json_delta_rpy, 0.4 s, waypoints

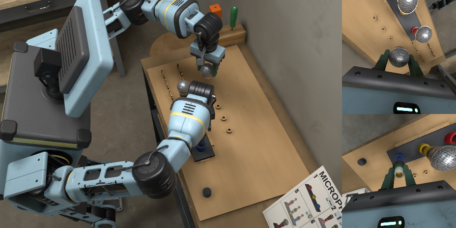R 539 -52 153, 0 -2 -100, -4 100 -2, 26. L 593 146 236, 0 0 -100, -79 62 0, 50. Base. Camera 430 -739 1291, 1 56 -83, 99 -11 -6

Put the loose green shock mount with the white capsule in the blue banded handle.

{"right": {"position": {"x": 0.0, "y": -0.2, "z": -1.6}, "grip": 0.44}, "left": {"position": {"x": 0.2, "y": -0.2, "z": 0.1}, "grip": 0.36}}
